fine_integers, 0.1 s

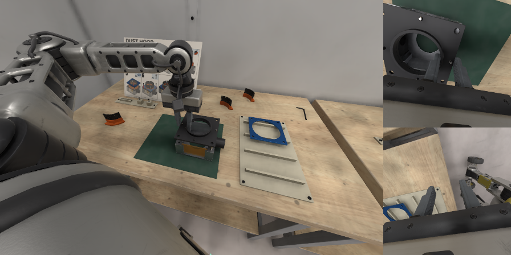R 362 -265 177, 0 0 -100, -94 -34 0, 48. L 356 256 98, 1 0 -100, -34 94 -1, 27. Base. Head 35 45. Camera 106 47 402, 58 41 -71, 58 -82 0
36159,-26489,17667,-25659,18092,7,4799,35618,25578,9838,-5449,30850,-100,2665,0,0,0,6159,7869

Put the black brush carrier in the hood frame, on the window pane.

36145,-26487,17672,-25659,18090,3,4799,35603,25576,9768,-5439,30850,-128,1668,-9,-3,1,6147,7868
